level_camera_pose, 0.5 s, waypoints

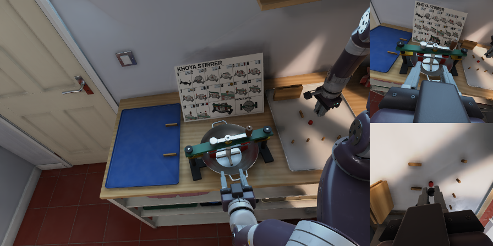R 460 844 600, 0 100 1, 26 0 -97, 17. L 35 708 278, -5 40 92, 100 0 5, 51. Base. Camera 937, -14 80 58, 98 18 0
R615711400500600501526500403017 L509677320495540592600500505051 B500500500

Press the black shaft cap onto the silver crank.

R575685394500600500571500430000
